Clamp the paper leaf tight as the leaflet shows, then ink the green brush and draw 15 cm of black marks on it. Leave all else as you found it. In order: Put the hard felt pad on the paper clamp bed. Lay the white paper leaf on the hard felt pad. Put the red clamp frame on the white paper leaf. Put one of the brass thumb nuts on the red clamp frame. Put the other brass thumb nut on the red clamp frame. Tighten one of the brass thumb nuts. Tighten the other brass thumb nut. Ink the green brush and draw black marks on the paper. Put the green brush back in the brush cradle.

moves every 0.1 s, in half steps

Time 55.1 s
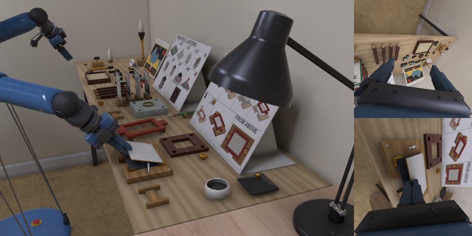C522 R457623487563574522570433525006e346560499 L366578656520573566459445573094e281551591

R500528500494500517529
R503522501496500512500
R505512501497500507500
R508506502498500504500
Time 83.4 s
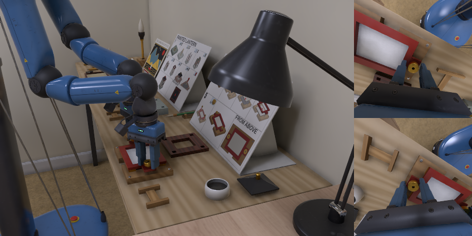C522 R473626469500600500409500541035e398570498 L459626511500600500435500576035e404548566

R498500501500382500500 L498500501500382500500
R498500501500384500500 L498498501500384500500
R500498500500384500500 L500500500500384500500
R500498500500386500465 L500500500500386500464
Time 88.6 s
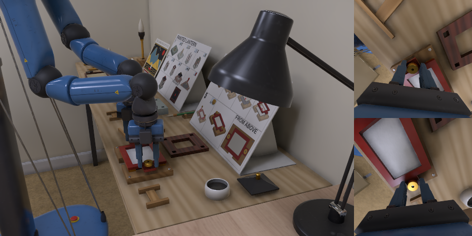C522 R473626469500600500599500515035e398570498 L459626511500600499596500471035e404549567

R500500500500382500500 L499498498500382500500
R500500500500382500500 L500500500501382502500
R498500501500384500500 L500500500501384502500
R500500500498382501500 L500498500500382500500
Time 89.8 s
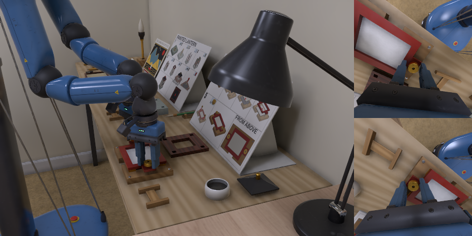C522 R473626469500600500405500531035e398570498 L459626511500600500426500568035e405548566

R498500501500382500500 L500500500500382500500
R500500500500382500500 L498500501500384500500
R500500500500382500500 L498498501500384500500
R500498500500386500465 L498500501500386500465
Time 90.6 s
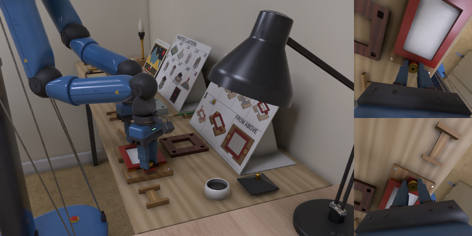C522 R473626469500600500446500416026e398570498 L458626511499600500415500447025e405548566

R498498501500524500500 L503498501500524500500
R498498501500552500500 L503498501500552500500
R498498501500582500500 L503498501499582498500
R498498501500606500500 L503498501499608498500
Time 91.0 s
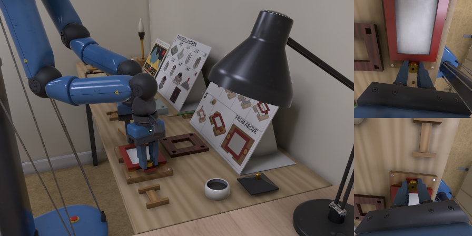C522 R473626469500600500413500450026e398570498 L458626511500600500400500491025e404549567

R500498500500616500500 L503498501499618498500
R500498500500618500500 L503498501500620500500
R500498500500618500500 L503498501500620500500
R500498500500618500500 L503498501499620498500
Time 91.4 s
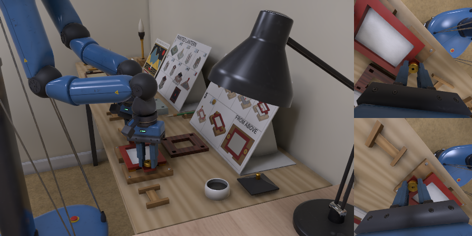C522 R473626469500600500407500536026e398570498 L458626511500600500430500572025e405548566

R500498500500618500500 L503498501499620498500
R500498500500618500500 L503498501500620500500
R500498500500618500500 L503498501500620500500
R502498499500618500500 L503498501500620500500
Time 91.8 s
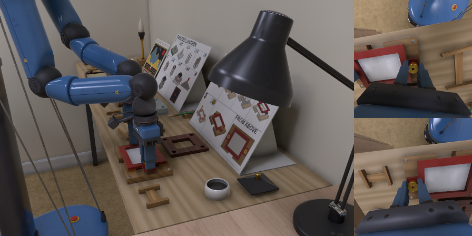C522 R473626469500600500470500595026e398570498 L458626511500600500512500599025e404548566

R502498499500618500500 L503498501500620500500
R502498499500618500500 L503498501500620500500
R502498499500618500500 L501498502500620500500
R502498499499618498500 L501498502500620500500
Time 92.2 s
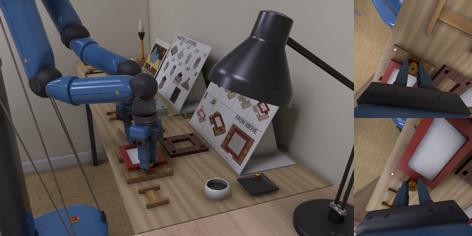C522 R473626469500600500556500583026e398570498 L458627511500600500585500552025e404549566

R502498499499618498500 L501498502500620500500
R502498499500616500500 L503498501500620500500
R501498497500618500500 L503498501500620500500
R501498497500618500500 L503498501498620501500
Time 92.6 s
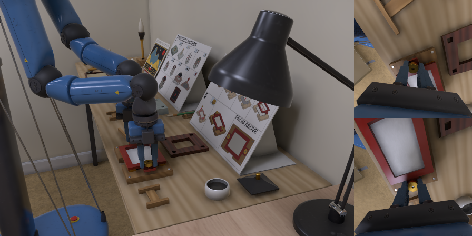C522 R473626470500600501600500509026e399570498 L458627511500600500594500467025e404549566

R501498497498618501500 L503498501500620500500
R501498497498618501500 L503498501500620500500
R499498498498618501500 L503498501500620500500
R499498498500618500500 L503498501499620498500
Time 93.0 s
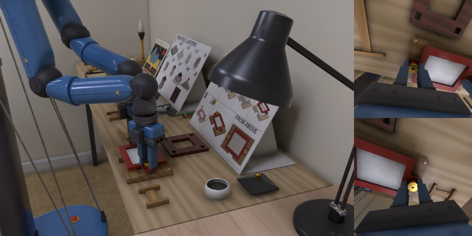C522 R473626469500600500569500428026e399570498 L458627511499600500533500405025e405548566

R499498498500618500500 L503498501499620498500
R499498498498614501510 L503498501499614498510
R499498498498592501500 L503498501499594498500
R499498498500566500500 L503498501499570498500
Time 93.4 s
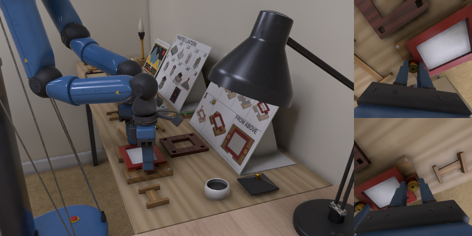C522 R473626469500600500500500400036e399570498 L458627511500600500458500409029e405548566

R498498501500536500500 L503498501500538500500
L500498500500512500500
L500498500
R500500500500500500500 L498500501
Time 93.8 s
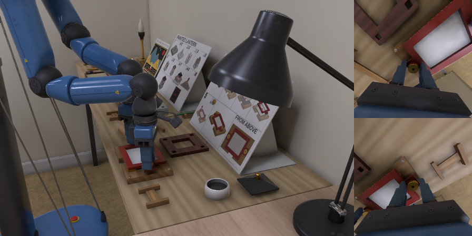C522 R473626469500600500490500401036e398570498 L459626511500600500449500414035e405548566

hold
hold
R500498500500474500500 L500500500500476500500
R500498500500446500500 L500500500500448500500
R500500500500418500500 L500498500500418500500
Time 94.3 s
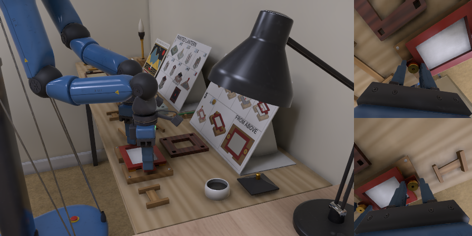C522 R473626469500600500510500400036e399570498 L459626511500600500466500406035e405548567

R500500500500394500500 L500498500500394500500
R498500501500384500500 L500500500500384500500
R498500501500384500500 L500500500500382500500
R500500500500384500500 L500500500500382500500
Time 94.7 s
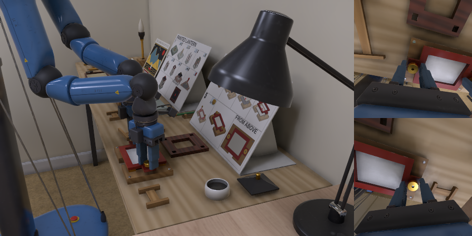C522 R473626469500600500581500441036e398570498 L459626511500600500548500412035e405549567

R500498500500382500500 L498500501500384500500
R500498500500382500500 L498500501500382500500
R500500500500382500500 L500498500500382500500
R500500500500382500500 L500498500500384500500
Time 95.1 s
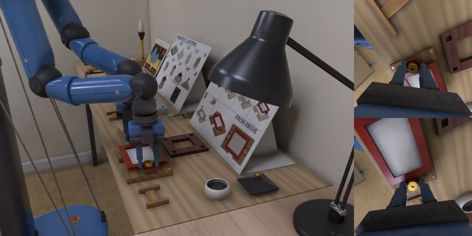C522 R473626469500600500597500526036e398570498 L458626511500600500598500482035e404549567

R500500500500382500500 L500498500500382500500
R500498500500382500500 L500500500500382500500
R498498501500384500500 L500500500500382500500
R498500501500384500500 L500500500500382500500
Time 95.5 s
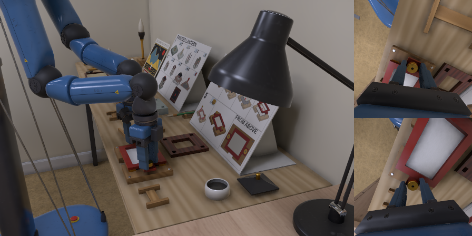C522 R473626469500600500541500591036e398570498 L459626511501600500575500566035e404549567

R500500500498382501500 L500498500500384500500
R500498500498382501500 L500498500500384500500
R500498500500382500500 L500500500498382501500
R500500500500384500500 L500500500498382501500
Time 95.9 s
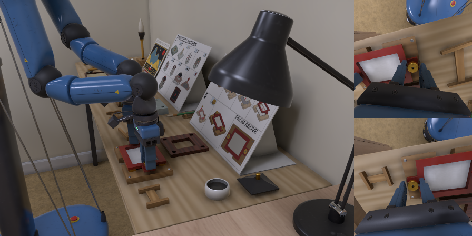C522 R473626469500600500454500589036e398570498 L459626511500600500496500600035e404549567

R500500500500382500500 L498500501500382500500
R500500500500382500500 L498500501500382500500
R500500500500382500500 L500500500500382500500
R500500500500382500500 L500498500500382500500
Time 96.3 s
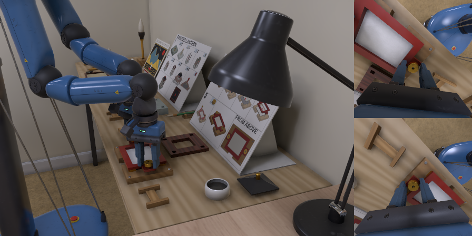C522 R473626469500600500402500519036e398570498 L458626511500600500419500559035e404549567

R500498500500384500500 L500498500500384500500
R498498501500384500500 L500500500500384500500
R498500501500386500464 L500500500500386500465
R500500500500406500500 L500500500500406500500
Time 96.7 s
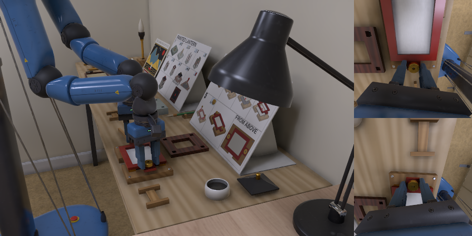C522 R473626469500600500422500437036e398570498 L459626511500600500403500476035e405548566

R500498500500434500500 L498500501500434500500
R499500498500464500500 L500498500500466500500
R500500500500492500500 L500500500500492500500
R500500500500524500500 L503498501500522500500
